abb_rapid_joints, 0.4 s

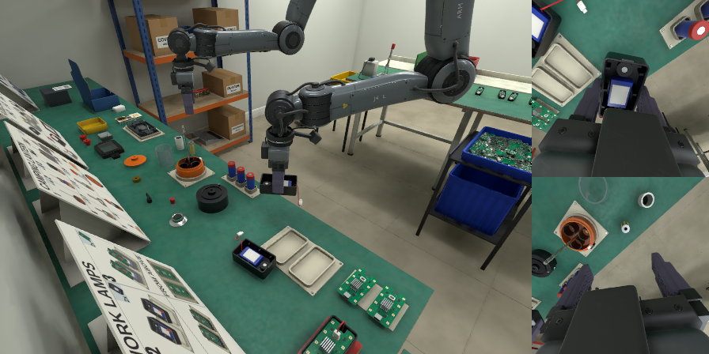R joints 17 -2 -9 79 8 -96 1, 530 -182 210, 0 0 -100, 0 -100 0, 94. L joints -22 3 -6 107 -9 -85 -2, 292 210 124, -1 0 -100, -29 -96 0, 56. Torso joints 683. Base. Camera 440 815 575, -15 -81 -57, -98 18 0
T_ROB_R: MoveAbsJ [17.5,-2.0,-8.9,78.5,7.7,-96.2,1.5], vmax, fine, tool0;
T_ROB_R: g_MoveTo 94.0;
T_ROB_L: MoveAbsJ [-22.1,3.2,-5.8,106.7,-8.6,-84.6,-2.0], vmax, fine, tool0;
T_ROB_L: g_MoveTo 55.6;
Set_torso [682.5];
Set_base [0.0,0.0,0.0];

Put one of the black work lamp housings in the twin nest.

T_ROB_R: MoveAbsJ [17.4,-2.0,-9.0,78.6,7.7,-96.2,1.5], vmax, fine, tool0;
T_ROB_L: MoveAbsJ [-27.4,-1.5,0.8,109.7,4.7,-82.8,12.6], vmax, fine, tool0;
T_ROB_L: g_MoveTo 52.0;
